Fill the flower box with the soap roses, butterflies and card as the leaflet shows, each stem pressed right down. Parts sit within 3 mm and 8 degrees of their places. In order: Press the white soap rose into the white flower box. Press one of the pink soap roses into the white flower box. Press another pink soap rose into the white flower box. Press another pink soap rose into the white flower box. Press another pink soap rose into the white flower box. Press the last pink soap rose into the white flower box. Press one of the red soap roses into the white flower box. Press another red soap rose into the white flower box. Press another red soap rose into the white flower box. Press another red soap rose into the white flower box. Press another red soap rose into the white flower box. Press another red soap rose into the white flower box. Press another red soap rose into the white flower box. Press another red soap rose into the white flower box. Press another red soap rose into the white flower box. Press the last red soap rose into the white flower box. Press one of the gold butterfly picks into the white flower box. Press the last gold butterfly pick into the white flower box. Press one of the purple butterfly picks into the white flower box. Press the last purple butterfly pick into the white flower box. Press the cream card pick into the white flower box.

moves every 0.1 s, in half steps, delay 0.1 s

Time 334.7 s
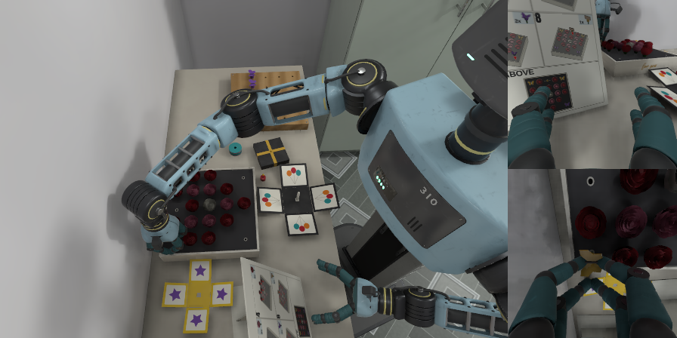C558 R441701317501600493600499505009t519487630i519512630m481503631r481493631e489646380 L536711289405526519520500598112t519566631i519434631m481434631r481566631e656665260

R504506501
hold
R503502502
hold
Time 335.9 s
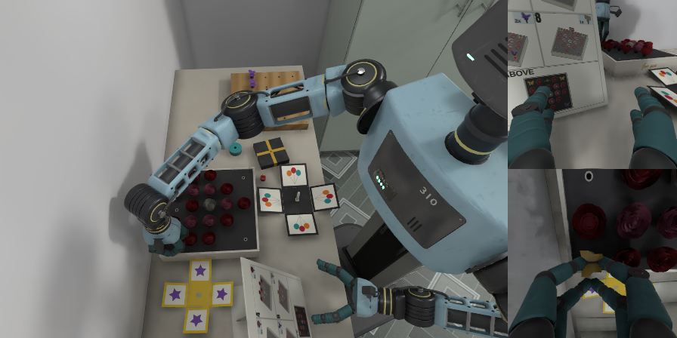C558 R441704316501600493600500505009t518487630i519512631m481503631r481493631e490647380 L536711289405526519520500598112t519566631i519434631m481434631r481566631e656665260

hold
hold
hold
R500500500t500514494i500478489m500478486r500522487
Rt500516493i500474486m500474483r500526484
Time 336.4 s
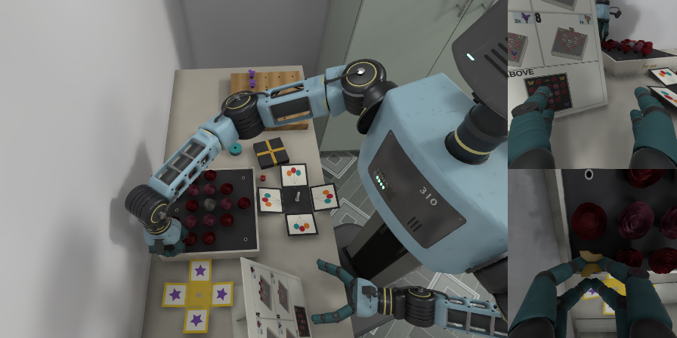C558 R441704316501600493600500505009t518487630i519512630m481503631r481493631e490647379 L536711289405526519520500598112t519566631i519434631m481434631r481566631e656665260

hold
Rt500516493
Rr500526484
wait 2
R500500500
R501504498
R501506498
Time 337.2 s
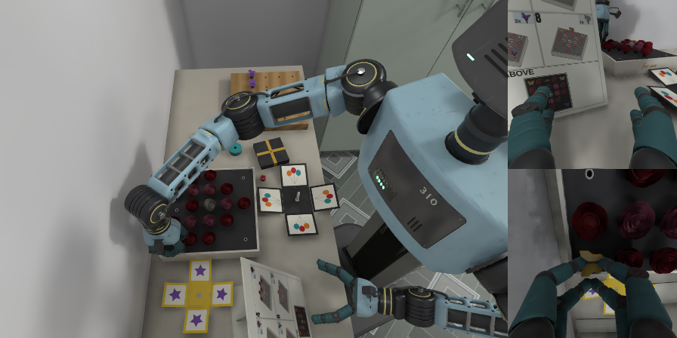C558 R441705316501600493600499505008t518487629i519511630m481503630r481493630e490648379 L536711289405526519520500598112t519566631i519434631m481434631r481566631e656665260

R503508500
R502508501
R502508501
R502508501
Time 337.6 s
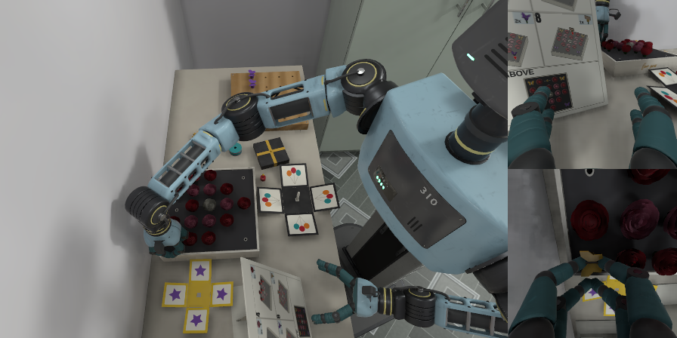C558 R441706316501600493600499505008t518487629i519511630m481503630r481493630e490648378 L536711289405526519520500598112t519566631i519434631m481434631r481566631e656665260

R502508501
R502510501
R502514501
R502516501
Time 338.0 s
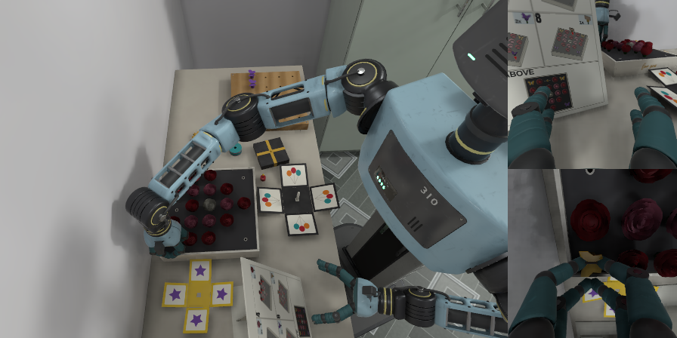C558 R441707316501600493600499505008t518487629i519511630m481503630r481493630e490648378 L536711289405526519520500598112t519566631i519434631m481434631r481566631e655665260

hold
R500500500
hold
hold
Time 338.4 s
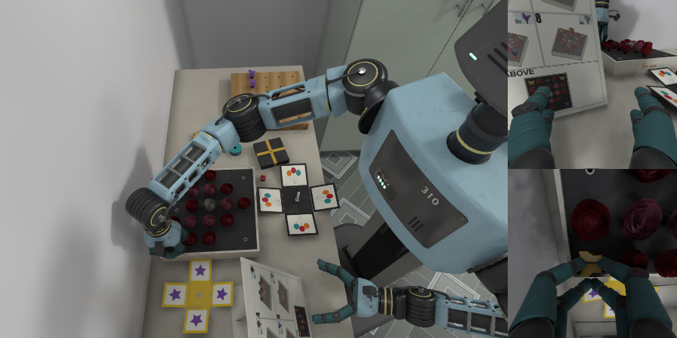C558 R441707316501600493600499505007t518487629i519511630m481503630r481493630e490648378 L536711289405526519520500598112t519566631i519434631m481434631r481566631e655665260

hold
hold
hold
R502502501t500494500i500499500m500499500r500499500
Rt500491499i500499500m500501500r500501500
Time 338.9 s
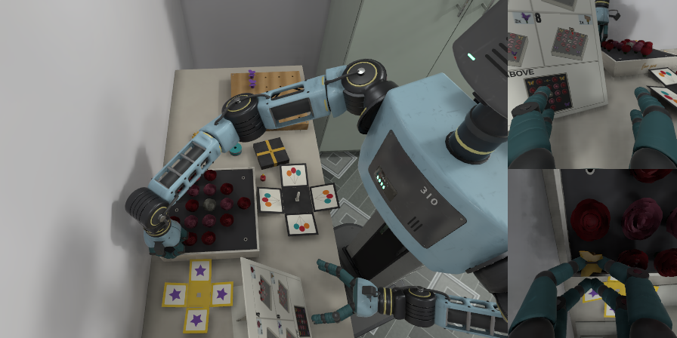C558 R441707316501600493600499505008t519487629i519511630m481503630r481493630e490648378 L536711289405526519520500598112t519566631i519434631m481434631r481566631e655665261

Ri500499500m500499500r500501500
Rt500490500i500499500
Ri500499500m500498499r500502499
Rt500496501i500499500
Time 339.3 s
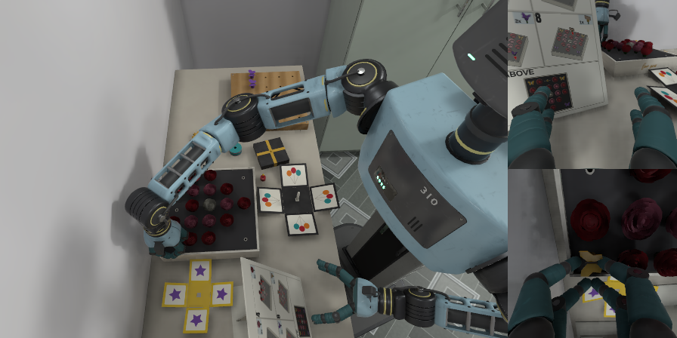C558 R441707316501600493600499505019t519476629i519512631m481505631r481491631e490648378 L536711289405526519520500598112t519566631i519434631m481434631r481566631e655665261

hold
Rt500501501
hold
Ri500499500
Ri500499500
Ri500499500
Ri500499500
R502500501i500499500
R503498502i500499500
R505492504i500500499
R508490503i500500499
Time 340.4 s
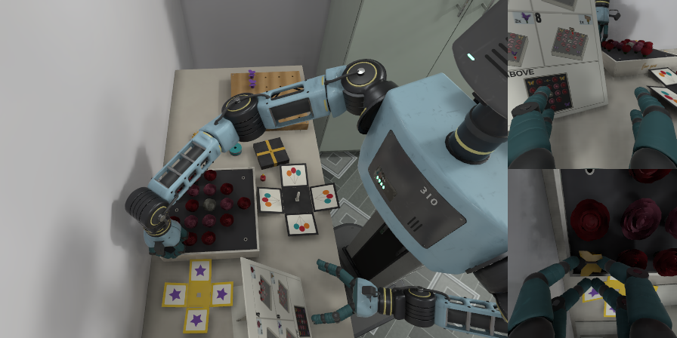C558 R441706316501600493600499505021t519475630i519512631m481505631r481491631e490648378 L536711289405526519520500598112t519566631i519434631m481434631r481566631e656665260

R509486502
R507484500
R504484501
R502484501
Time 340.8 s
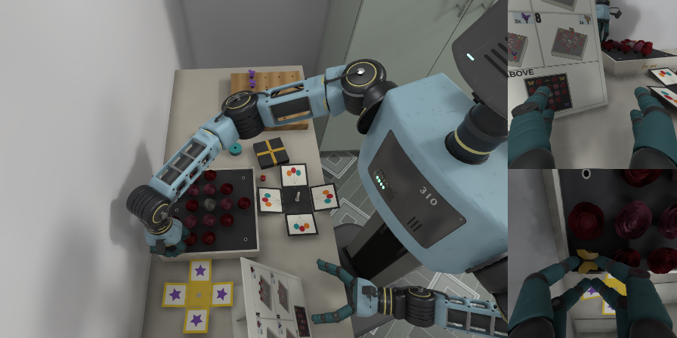C558 R442704316501600493600500505021t519475630i519512630m481505631r481491631e490648380 L536711289405526519520500598112t519566631i519434631m481434631r481566631e656665260

R500484500
R500484500t500499500
R502484501t500498500
R502484501
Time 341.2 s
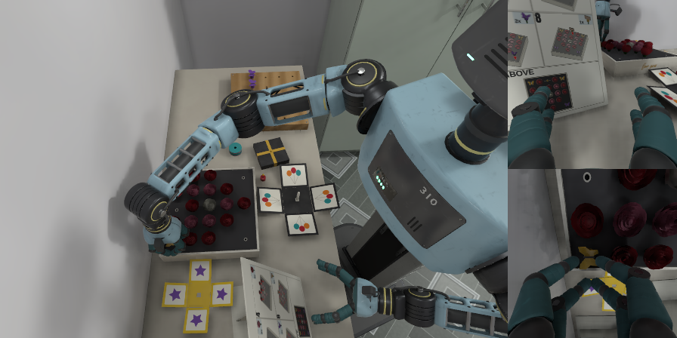C558 R442702316501600493600499505021t519474630i519512630m481505631r481491631e489647380 L536711289405526519520500598112t519566631i519434631m481434631r481566631e656665260

R502486501t500498500
R502486501t500499501
R502486501t500499501
R503486500
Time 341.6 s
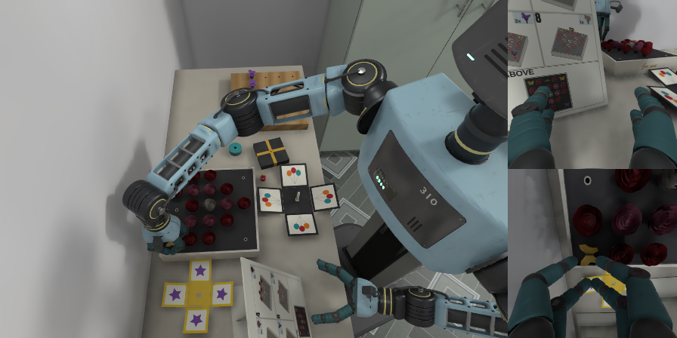C558 R442699316501600493600500505023t519472631i519512630m481505631r481491631e489646380 L536711289405526519520500598112t519566631i519434631m481434631r481566631e656665260

R503486500
R503486500
R503488500
hold
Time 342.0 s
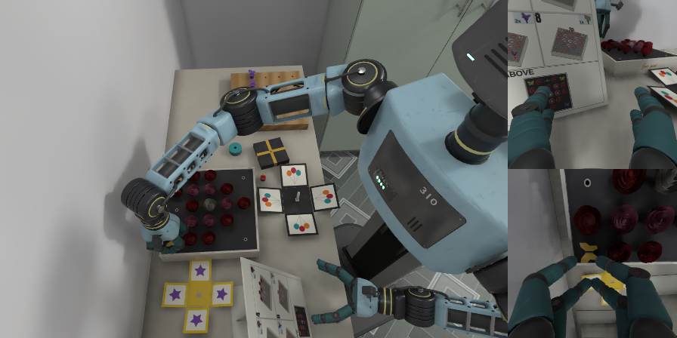C558 R442697316501600493600499505024t519472631i519512630m481505631r481491631e489645380 L536711289405526519520500598112t519566631i519434631m481434631r481566631e656665260

hold
hold
R507496513t500505500i500512501m500509500r500490500
R514494528t500504500i500513501m500520500r500484500
R518492549
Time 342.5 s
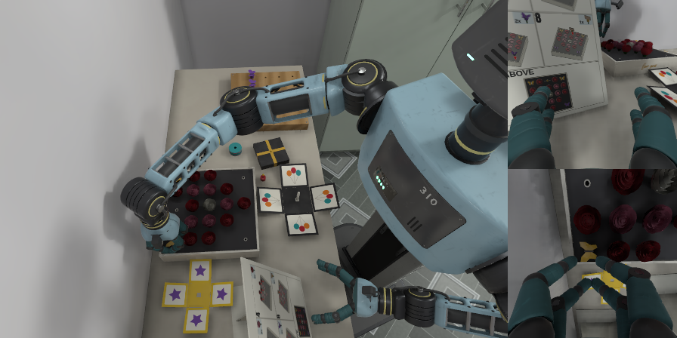C558 R442696317501600493600500505025t519473631i519514630m481506631r481490631e489645381 L536711289405526519520500598112t519566631i519434631m481434631r481566631e656665260

R521494564i500505500
R528494582
R533494598m500502500
R535494609
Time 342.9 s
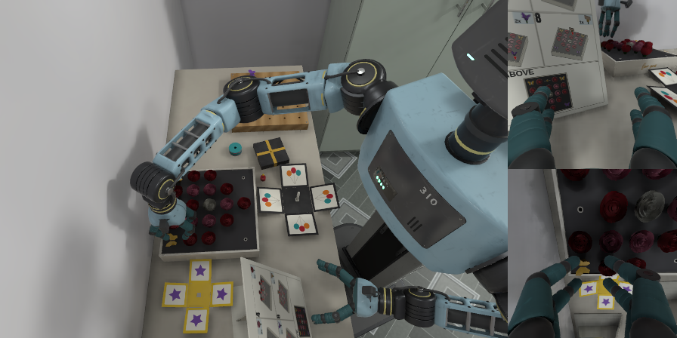C558 R445695327500600493600500505032t519476631i519524631m481524631r481476631e490645393 L536711289405526519520500598112t519566631i519434631m481434631r481566631e655665260

R534494617
R539494620
R547494624
R549496623
